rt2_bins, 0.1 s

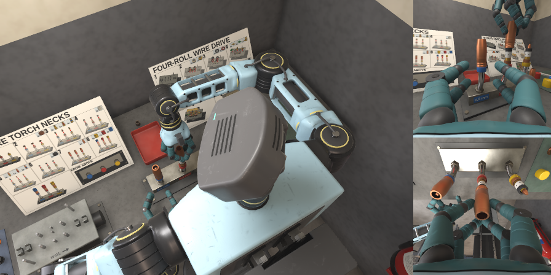R 340 35 224, -26 0 -97, 0 -100 0, 21, tips 19 -18 130, 19 18 131, -19 5 130, -19 -5 130. L 290 151 120, 90 -38 22, -39 -92 0, 42, tips 19 29 131, 19 -30 132, -19 -29 131, -19 29 131. Base. Camera -88 165 1079, 45 -23 -86, -49 -87 -2

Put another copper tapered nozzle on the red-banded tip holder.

0 128 127 127 128 128 128 242 128 128 128 128 128 128 128 128 128 128 128 128 128 128 128 128 128 128 159 128 128 128 128 128 128 128 128 128 128 128 128 128 128 128
